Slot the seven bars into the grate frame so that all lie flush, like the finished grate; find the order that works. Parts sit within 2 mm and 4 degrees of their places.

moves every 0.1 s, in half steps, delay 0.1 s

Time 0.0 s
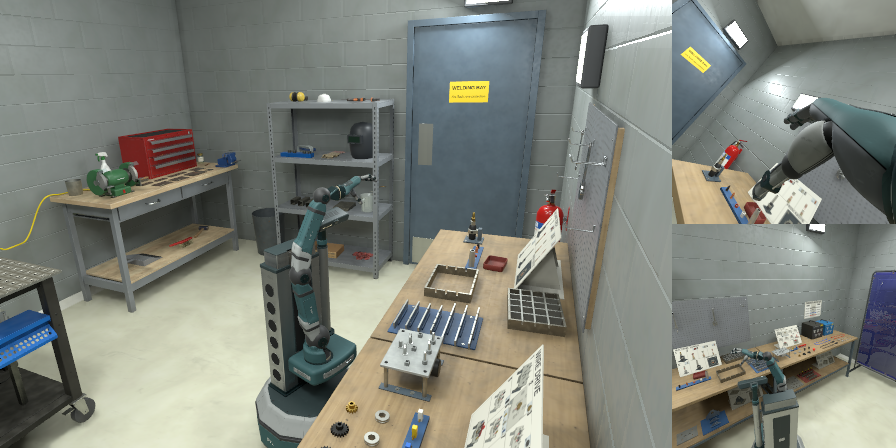C519 R531631740571554544551416519096t515488623i521606624m504606625e455711694

hold
R500498500
R500494500e500494500
R500486500e498486499
R500480500e498478499
R500474500e498474499
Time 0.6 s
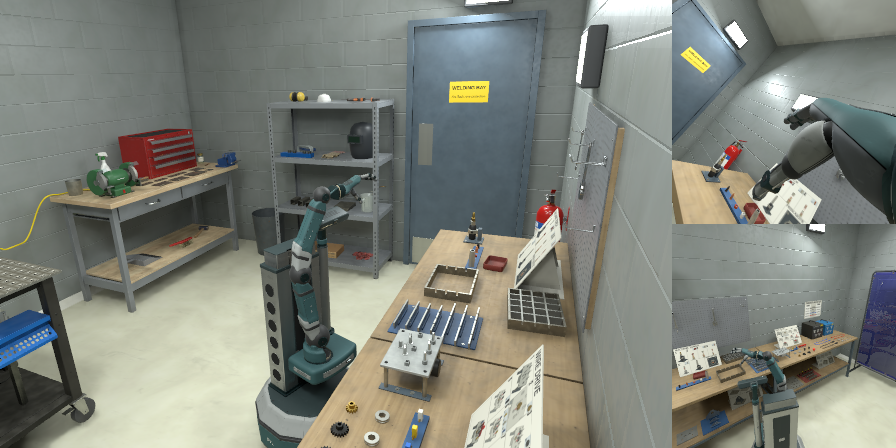C519 R531629740572554544551416519096t515488623i521606624m504606625e455709694

R500468500e498468499
R500462500e500462500
R500456500e506458502
R500450500e514456508
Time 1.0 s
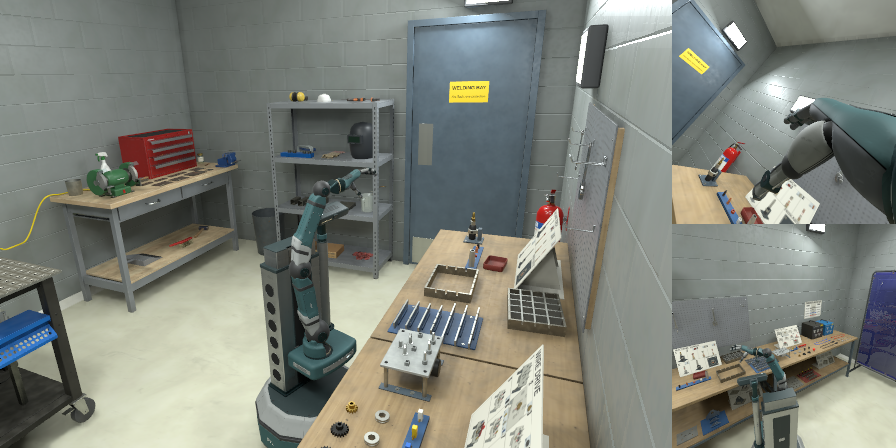C519 R531622740571554544551416519096t515488623i521606624m504606625e455703694

R500450500e514456508
R500454500e508458503
R500458500e498458499
R500458500e498458499
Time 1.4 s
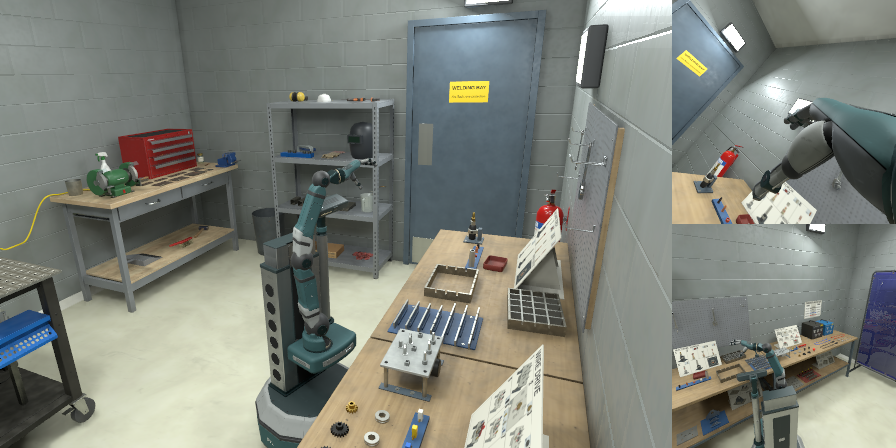C519 R531612740571554544551416519096t515488623i521606624m504606625e458693696

R498458499e500458500
R500458500e502460501
R500460500e498460499
R500460500e500460500
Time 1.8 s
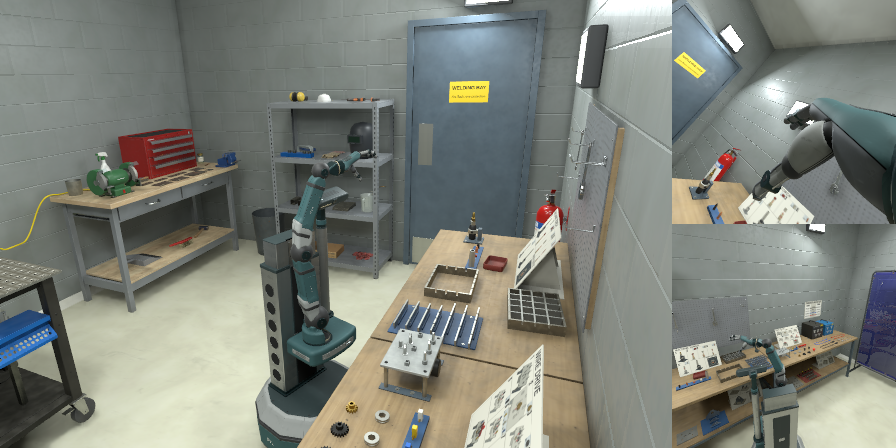C519 R531603740571554544551416519096t515488623i521606624m504606625e458684696

R500460500e500460500
R502462501e497460498
R500458500e500458500
R498456499e500458500
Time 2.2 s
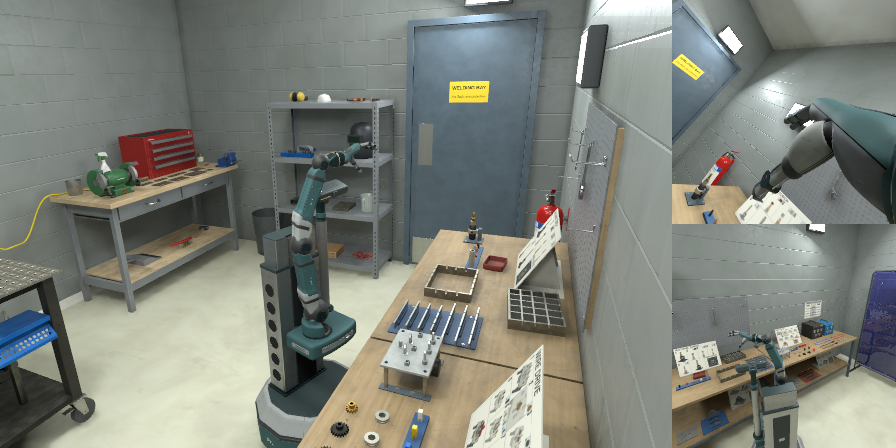C519 R532594740571554544552416519096t515488623i521606624m504606625e458675696

R500460500e497458498
R500458500e500458500
R500456500e500458500
R500460500e497458498
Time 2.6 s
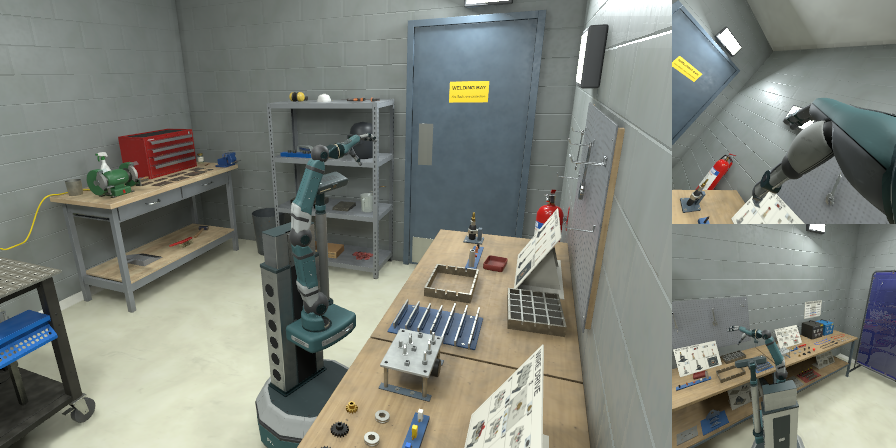C519 R531585740571554544551416519096t515488623i521606624m504606625e458666696

R498460499e495460496
R500456500e502458501
R502458501e500458500
R500458500e502458501
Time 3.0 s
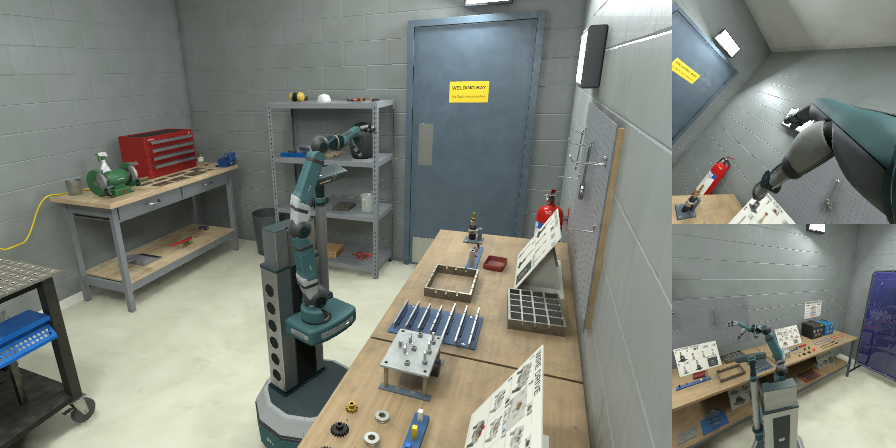C519 R531576740571554544551416519096t515488623i521606624m504606625e458657696

R498458499e500458500
R500460500e497460498
R500458500e500458500
R500456500e503458502
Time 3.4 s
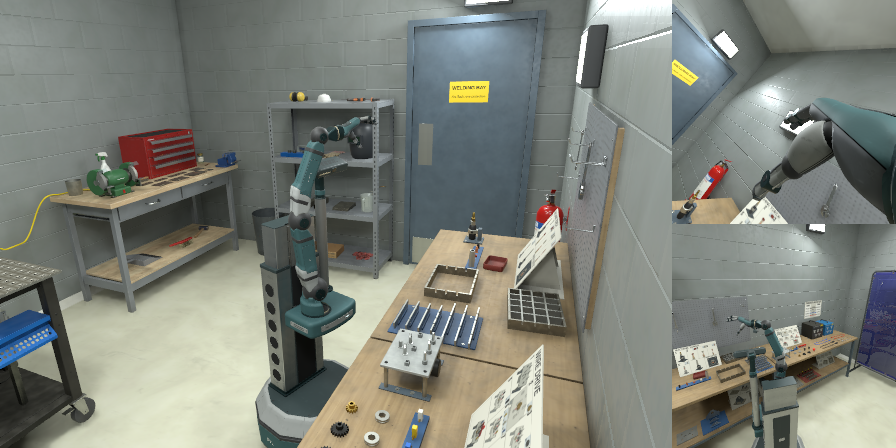C519 R531567740571554544552416519096t515488623i521606624m504606625e458648696

R500460500e498460499
R500460500e498460499
R498458499e500460500
R500460500e500460500
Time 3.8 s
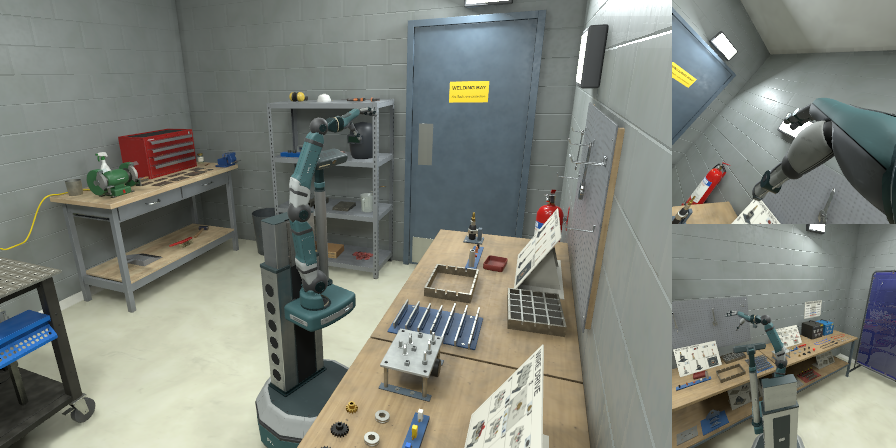C519 R531558740571554544551416519096t515488623i521606624m504606625e458639696

R500460500e498460499
R500458500e498458499
R500456500e502458501
R500458500e500458500
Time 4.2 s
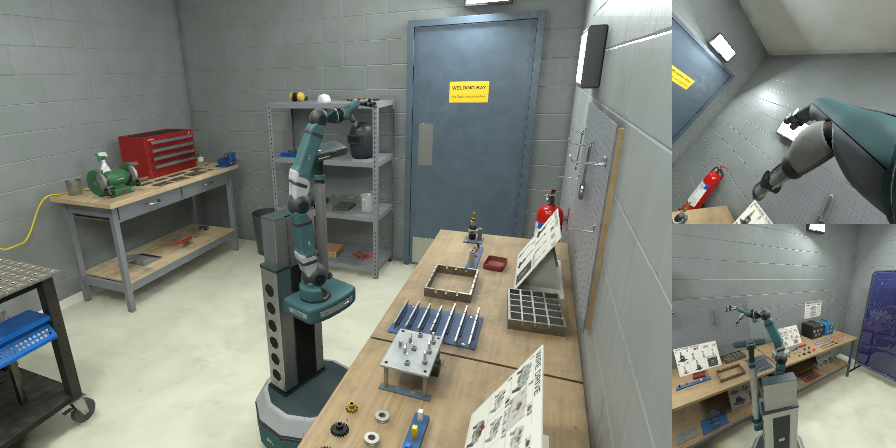C519 R531549740571554544551416519096t515488623i521606624m504606625e458630696

R500460500e497460498
R500460500e497460498
R500460500e497460498
R500462500e492460497
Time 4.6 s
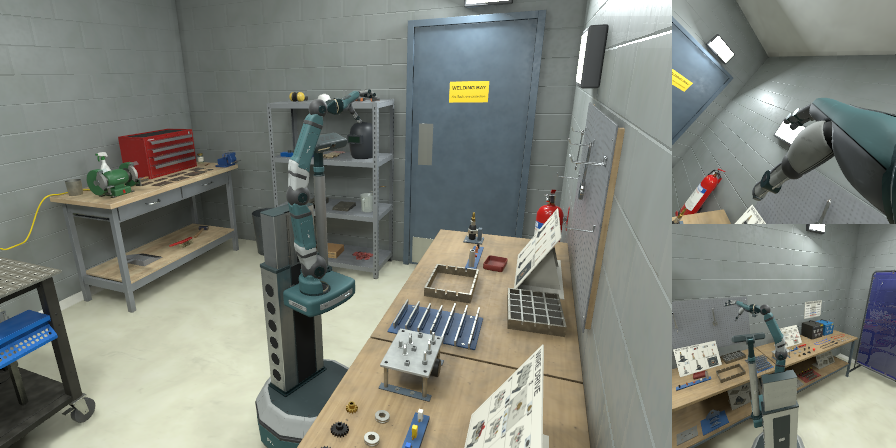C519 R531540740571554544551416519096t515488623i521606624m504606625e458621696

R498468499e482462491
R498474499e483468492
R500482500e492478497
R502488501e500488500
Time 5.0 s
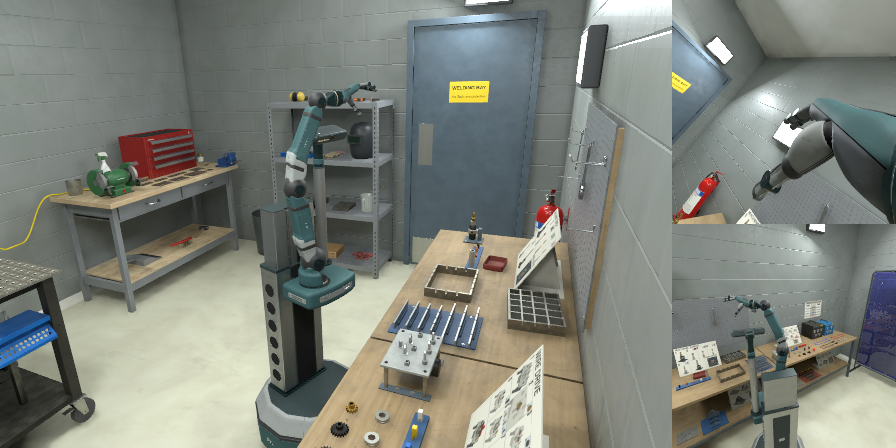C519 R531533740571554544551416519096t515488623i521606624m504606625e455613694

hold
hold
hold
hold
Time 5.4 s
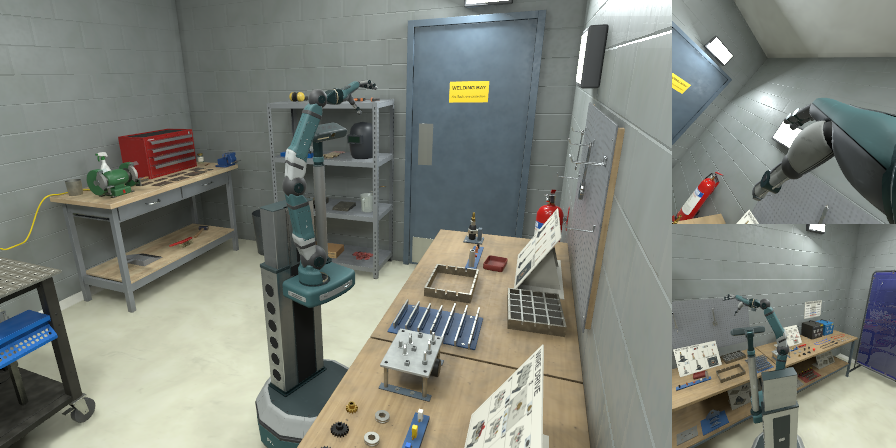C519 R531531740571554544551416519096t515488623i521606624m504606625e455611694

R500496500
R498488499e502490501
R500478500e498476499
R500466500e498464499
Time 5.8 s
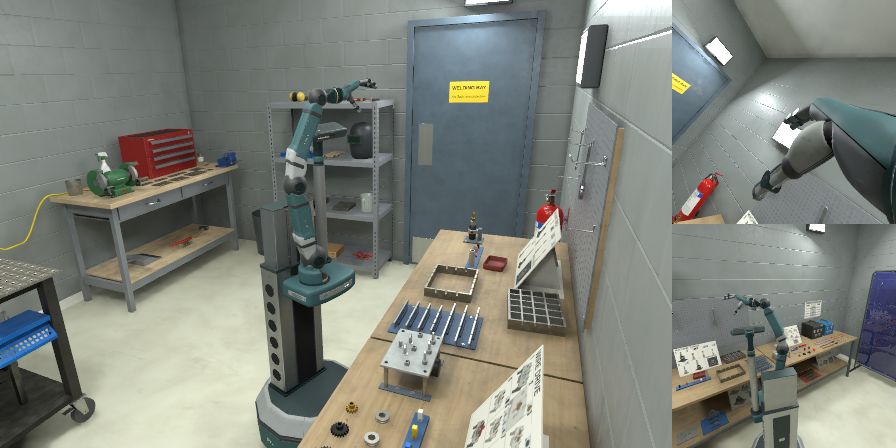C519 R531530740571554544551416519096t515488623i521606624m504606625e455610694

R500454500e508458503
R500446500e522454511
R500452500e514456508
R500458500e503458502
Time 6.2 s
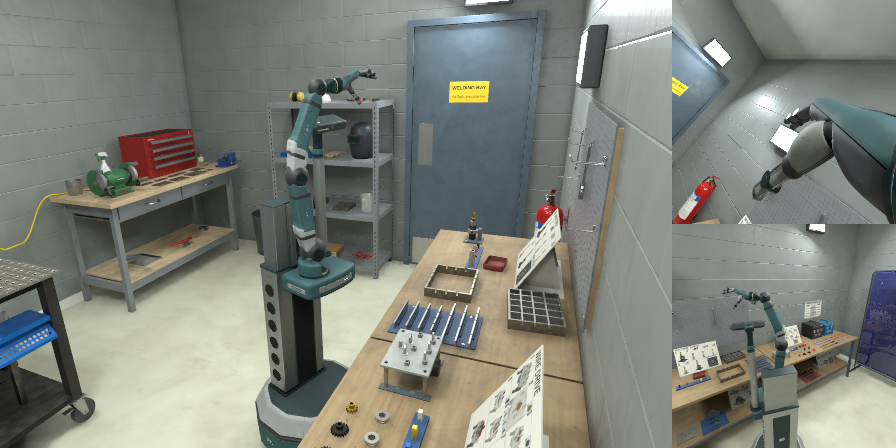C519 R531519740571554544551416519096t515488623i521606624m504606625e457602695

R498458499e500460500
R500458500e502458501
R502462501e497460498
R500462500e497460498
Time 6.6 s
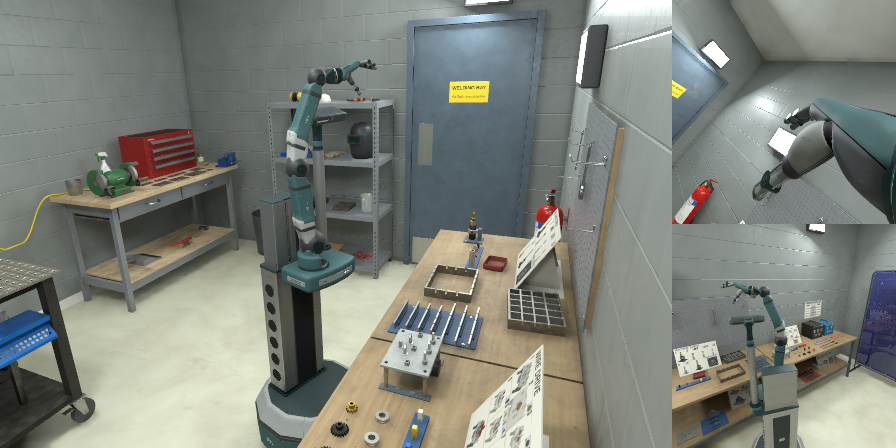C519 R531510740571554544552416519096t515488623i521606624m504606625e458593696

R498458499e500460500
R500458500e500458500
R502458501e498458499
R500456500e500458500
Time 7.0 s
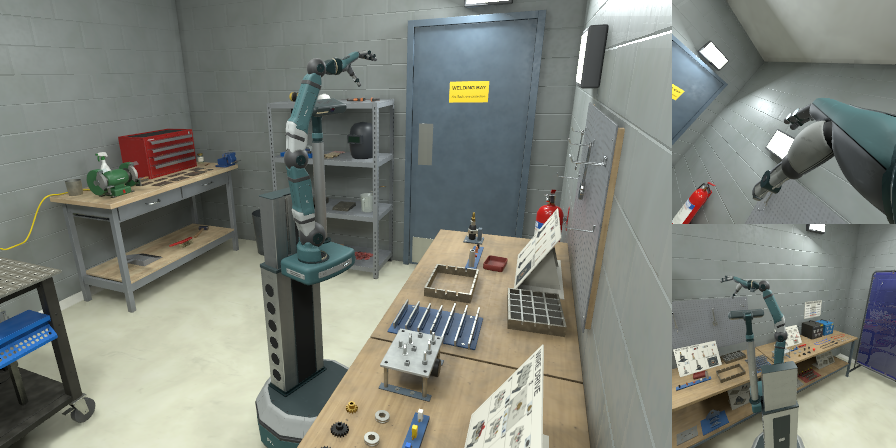C519 R531502740571554544552416519096t515488623i521606624m504606625e458584696

R498458499e500458500
R500460500e497460498
R500466500e488460493
R500474500e478466489
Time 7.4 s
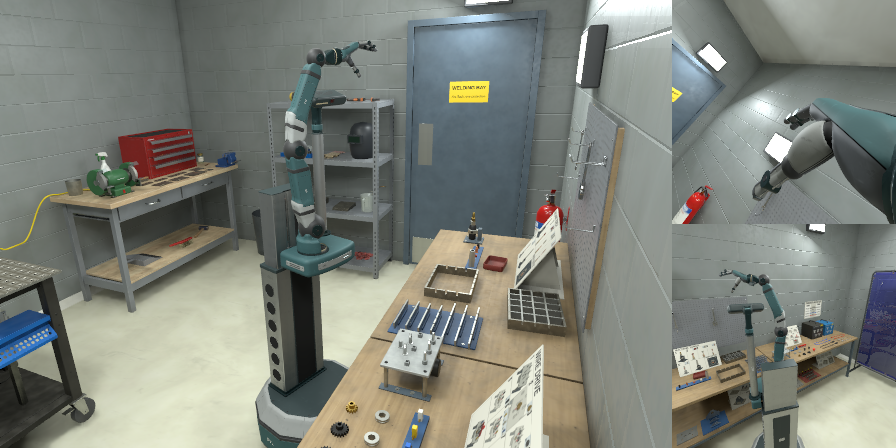C519 R531493740571554544552416519096t515488623i521606624m504606625e458575696

R498486499e486480492
hold
hold
hold
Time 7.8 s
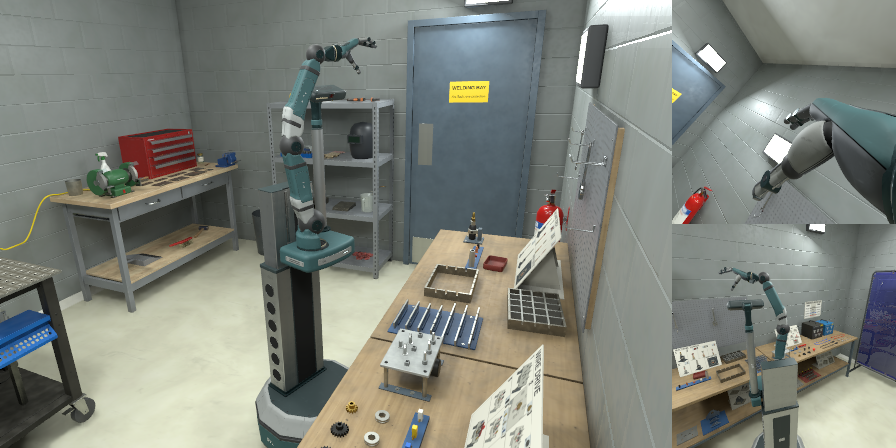C519 R531490740571554544552416519096t515488623i521606624m504606625e455570694

hold
hold
B500500502
B499500506
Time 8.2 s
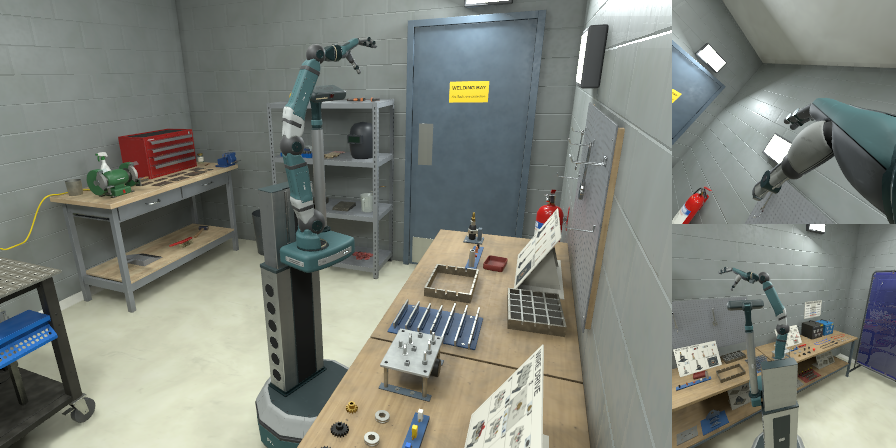C519 R531490740571554544551416519096t515488623i521606624m504606625e455570694

B497500512
B495500518
B494500524
B493500530
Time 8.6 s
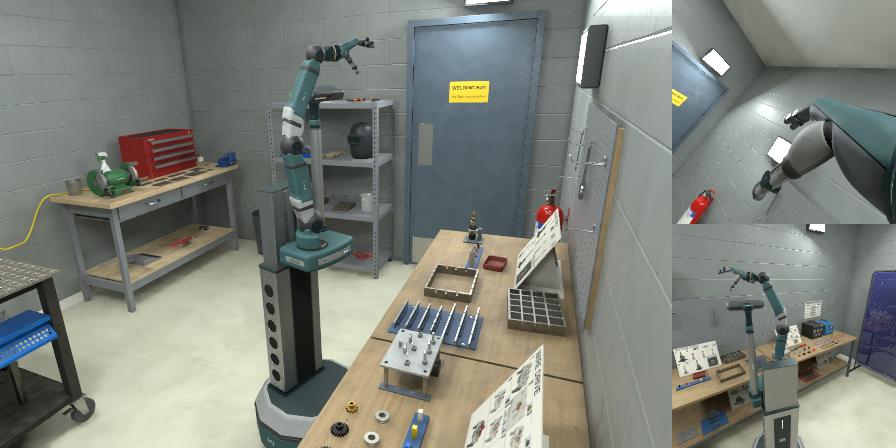C519 R529490744570554547551416521096t515488623i521606624m504606625e455570695

B492500536
B491500541
R499498502 B490500546
B488499551
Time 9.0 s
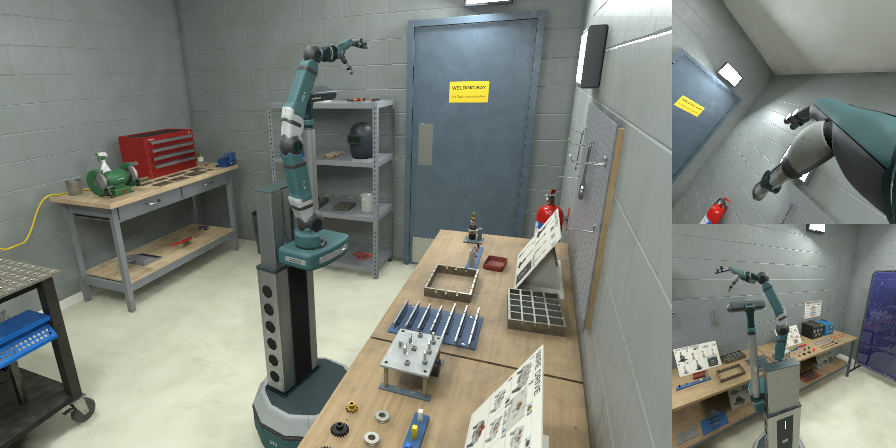C519 R522490754564554555548416527096t515488623i521606624m504606625e454570697

B487499556
B486499560
B485499563
B484499567
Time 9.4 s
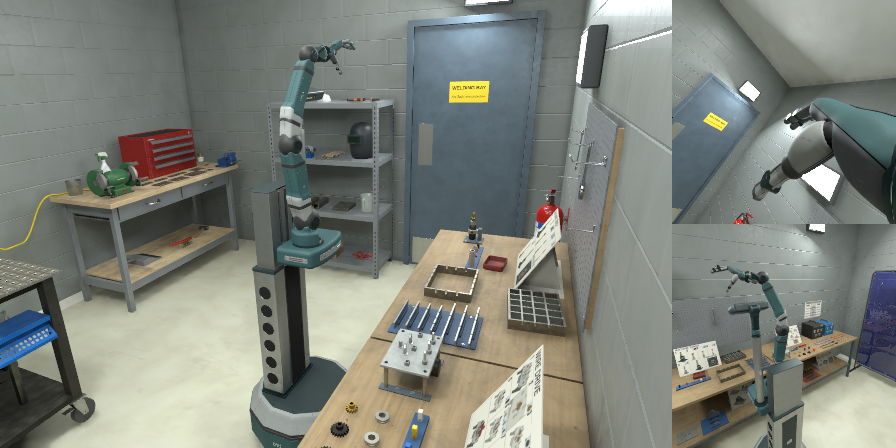C519 R510490768553554565543416534096t515488623i521606624m504606625e453570700

R497500500 B484499571
B483499575
R500500500500500500500 B482499578
B481498580
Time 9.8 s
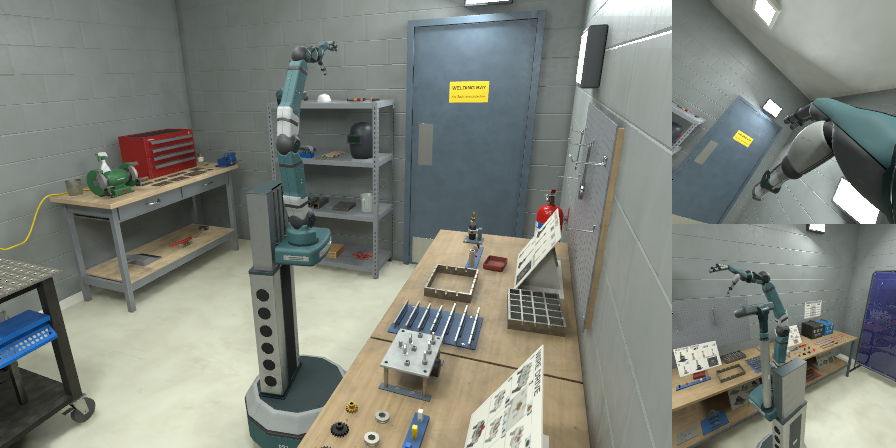C519 R491490782538554575534416543096t515488623i521606624m504606625e450570703

B481498582
B481498582
B481498583
B480498584
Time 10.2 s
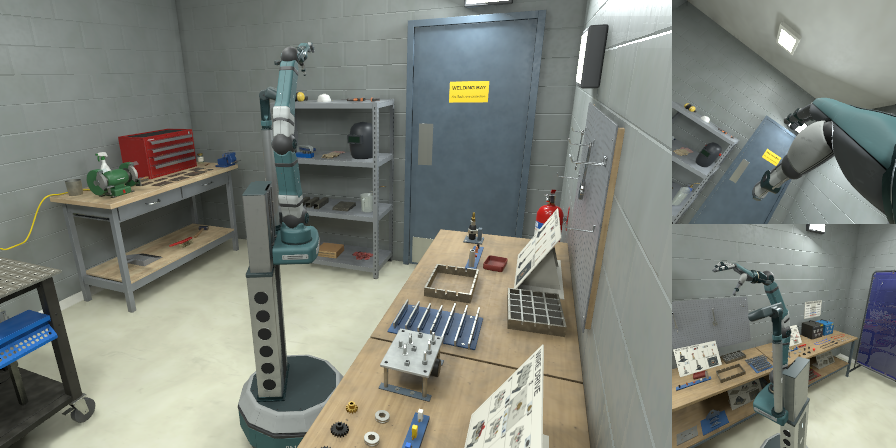C519 R465490793518554582522416550096t515488623i521606624m504606625e446570706

B480498585
B480498585
B481498584
B481498582
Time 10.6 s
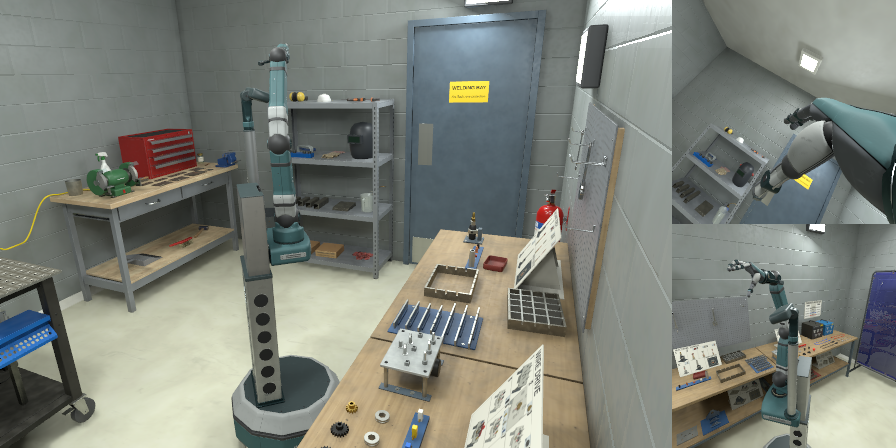C519 R437490797496554584508416554096t515488623i521606624m504606625e441570708

B481498582
B481498581
B482498578
B483498575
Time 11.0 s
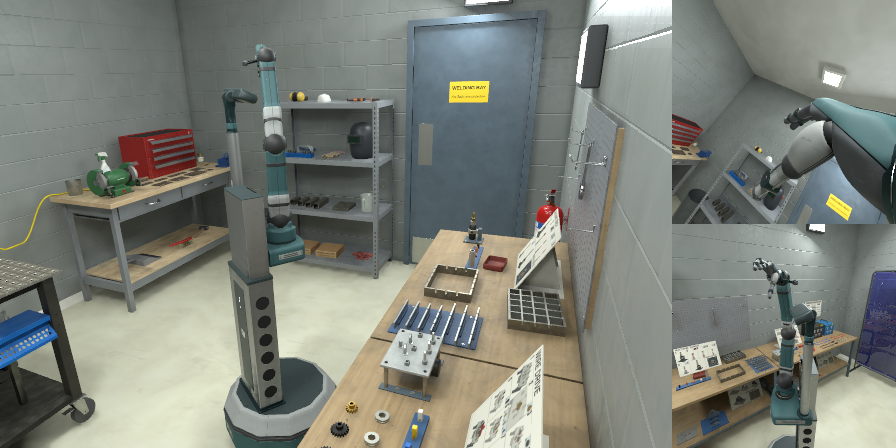C519 R410490794475554580495416555096t515488623i521606624m504606625e436570708

B483498572
B484498569
B485498565
B486499561
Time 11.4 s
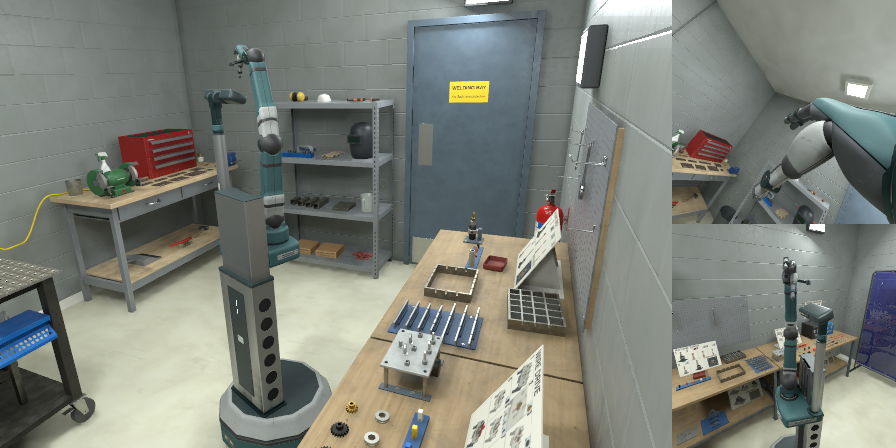C519 R388490786458554573483416552096t515488623i521606624m504606625e431570708

R503500500 B487499557
B488499554
B489499550
B490499544
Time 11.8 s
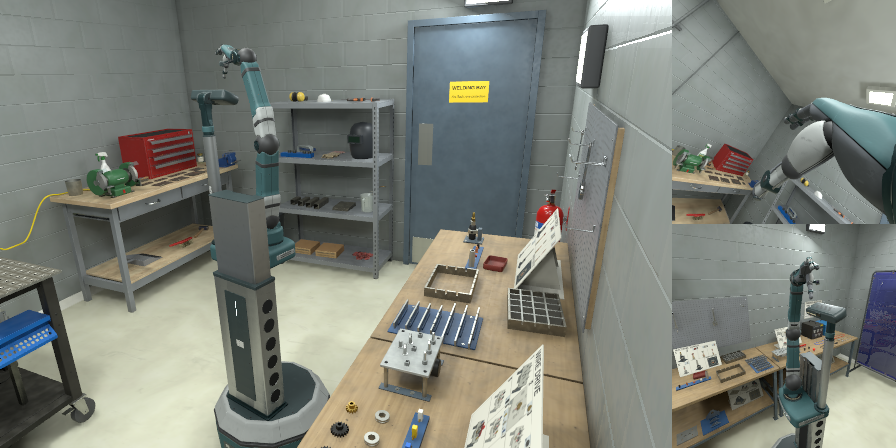C519 R372490776447554565474416549096t515488623i521606624m504606625e428570706

B491499539
B493499533
B494499527
B495499522
